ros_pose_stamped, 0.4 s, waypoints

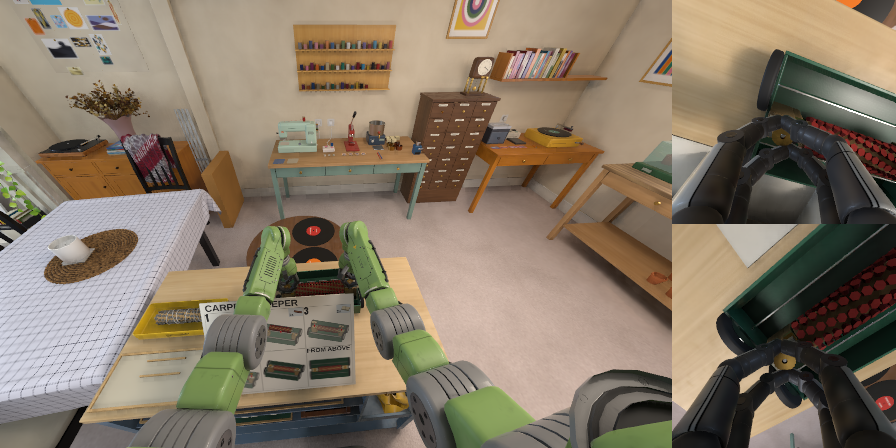R 628 -114 966, 0 0 -100, 57 82 0, 0, tips 19 -7 147, 18 2 145, -18 7 147, -18 0 144. L 627 130 966, 0 0 -100, 32 -95 0, 0, tips 19 1 145, 18 -7 147, -18 0 143, -18 7 147. Base. Camera 119 -9 1703, 76 -7 -65, -9 -100 0
right_pose: {position: {x: 0.6284, y: -0.1138, z: 0.9660}, orientation: {x: 0.301, y: 0.954, z: 0.000, w: 0.001}}
right_gripper: {position: 0.0000}
right_thumb: {thumb_x: 0.0187, thumb_y: -0.0066, thumb_z: 0.1472}
right_index: {index_x: 0.0184, index_y: 0.0020, index_z: 0.1447}
right_middle: {middle_x: -0.0184, middle_y: 0.0067, middle_z: 0.1468}
right_ring: {ring_x: -0.0184, ring_y: -0.0001, ring_z: 0.1437}
left_pose: {position: {x: 0.6273, y: 0.1296, z: 0.9665}, orientation: {x: 0.987, y: 0.160, z: 0.000, w: 0.001}}
left_gripper: {position: 0.0000}
left_thumb: {thumb_x: 0.0189, thumb_y: 0.0014, thumb_z: 0.1452}
left_index: {index_x: 0.0184, index_y: -0.0072, index_z: 0.1467}
left_middle: {middle_x: -0.0184, middle_y: 0.0002, middle_z: 0.1428}
left_ring: {ring_x: -0.0184, ring_y: 0.0073, ring_z: 0.1472}
base: {forward: 0.0000, left: 0.0000, turn_left: 0.000}

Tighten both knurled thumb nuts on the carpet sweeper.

right_pose: {position: {x: 0.6279, y: -0.1134, z: 0.9649}, orientation: {x: 0.695, y: 0.719, z: 0.000, w: 0.000}}
right_thumb: {thumb_x: 0.0188, thumb_y: 0.0109, thumb_z: 0.1378}
right_index: {index_x: 0.0184, index_y: -0.0164, index_z: 0.1345}
right_middle: {middle_x: -0.0184, middle_y: -0.0169, middle_z: 0.1337}
right_ring: {ring_x: -0.0184, ring_y: 0.0156, ring_z: 0.1348}
left_pose: {position: {x: 0.6275, y: 0.1318, z: 0.9658}, orientation: {x: 0.954, y: -0.300, z: -0.002, w: 0.000}}
left_thumb: {thumb_x: 0.0180, thumb_y: -0.0109, thumb_z: 0.1381}
left_index: {index_x: 0.0184, index_y: 0.0154, index_z: 0.1344}
left_middle: {middle_x: -0.0184, middle_y: 0.0134, middle_z: 0.1352}
left_ring: {ring_x: -0.0184, ring_y: -0.0177, ring_z: 0.1336}
base: {forward: -0.0001, left: 0.0006, turn_left: 0.000}
